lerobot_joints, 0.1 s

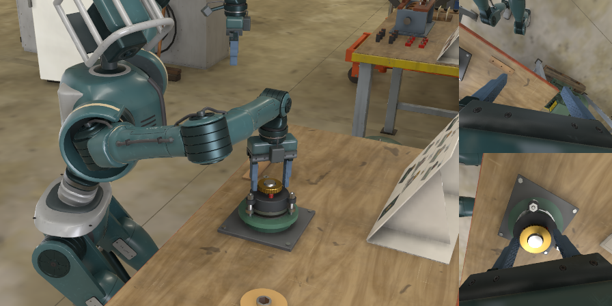R joints 113 35 -106 105 -72 84 -41, 431 -123 113, 0 0 -100, 95 30 0, 70. L joints -1 126 29 109 133 -99 33, 325 328 295, 0 0 -100, 0 100 0, 110. Torso joints 325. Base. Camera 371 -1418 822, -3 90 -44, 100 4 2
{"right_j1.pos": 113.1, "right_j2.pos": 34.7, "right_j3.pos": -105.5, "right_j4.pos": 105.1, "right_j5.pos": -72.1, "right_j6.pos": 83.6, "right_j7.pos": -40.5, "right_grip.pos": 63, "left_j1.pos": -0.8, "left_j2.pos": 126.0, "left_j3.pos": 28.7, "left_j4.pos": 109.1, "left_j5.pos": 133.5, "left_j6.pos": -99.4, "left_j7.pos": 32.6, "left_grip.pos": 100, "t1.pos": 325.1, "forward.pos": 0.0, "left.pos": 0.0, "turn_left.pos": 0.0}

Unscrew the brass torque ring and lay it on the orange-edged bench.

{"right_j1.pos": 115.5, "right_j2.pos": 34.4, "right_j3.pos": -108.5, "right_j4.pos": 105.3, "right_j5.pos": -70.4, "right_j6.pos": 81.5, "right_j7.pos": -12.8, "right_grip.pos": 63, "left_j1.pos": -0.8, "left_j2.pos": 126.1, "left_j3.pos": 28.7, "left_j4.pos": 109.0, "left_j5.pos": 133.5, "left_j6.pos": -99.5, "left_j7.pos": 32.6, "left_grip.pos": 100, "t1.pos": 324.9, "forward.pos": 0.0, "left.pos": 0.0, "turn_left.pos": 0.0}
